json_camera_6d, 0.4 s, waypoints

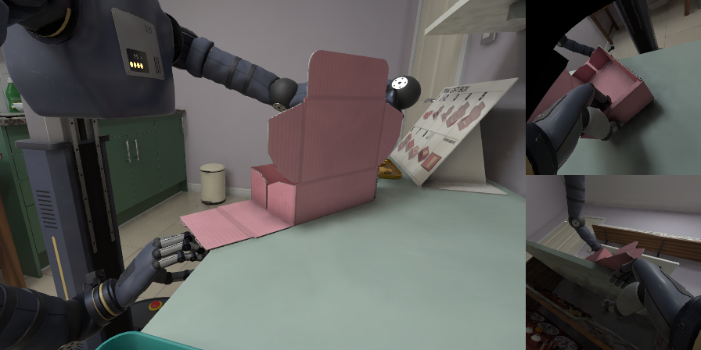R -123 161 500, 88 13 45, 23 -96 -17, 37, tips 15 21 125, 21 73 126, 4 73 125, -13 73 122, -27 75 109. L 204 9 610, -2 96 27, 92 -9 39, 3, tips 17 -30 124, 21 -49 124, 4 -46 125, -11 -47 120, -27 -48 109. Base. Camera 1011, 1 -96 -27
{"right": {"position": [-0.123, 0.161, 0.500], "rotation": [-0.412, -0.249, 0.876, 0.229, -0.959, -0.165], "gripper": 0.037, "thumb": [0.015, 0.021, 0.125], "index": [0.021, 0.073, 0.126], "middle": [0.004, 0.073, 0.125], "ring": [-0.013, 0.073, 0.122], "little": [-0.027, 0.075, 0.109]}, "left": {"position": [0.204, 0.009, 0.610], "rotation": [-0.398, -0.258, 0.880, 0.917, -0.087, 0.389], "gripper": 0.003, "thumb": [0.017, -0.030, 0.124], "index": [0.021, -0.049, 0.124], "middle": [0.004, -0.046, 0.125], "ring": [-0.011, -0.047, 0.120], "little": [-0.027, -0.048, 0.109]}, "base": [0.000, 0.000, 0.000]}

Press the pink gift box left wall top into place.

{"right": {"position": [-0.123, 0.161, 0.500], "rotation": [-0.412, -0.250, 0.876, 0.229, -0.959, -0.165], "gripper": 0.037, "thumb": [0.015, 0.021, 0.125], "index": [0.021, 0.073, 0.125], "middle": [0.004, 0.073, 0.126], "ring": [-0.013, 0.073, 0.122], "little": [-0.027, 0.076, 0.109]}, "left": {"position": [0.207, 0.011, 0.604], "rotation": [-0.341, -0.261, 0.903, 0.940, -0.083, 0.331], "gripper": 0.000, "thumb": [0.014, -0.063, 0.110], "index": [0.019, -0.028, 0.112], "middle": [0.005, -0.034, 0.117], "ring": [-0.011, -0.047, 0.120], "little": [-0.027, -0.048, 0.108]}, "base": [0.000, 0.000, 0.000]}
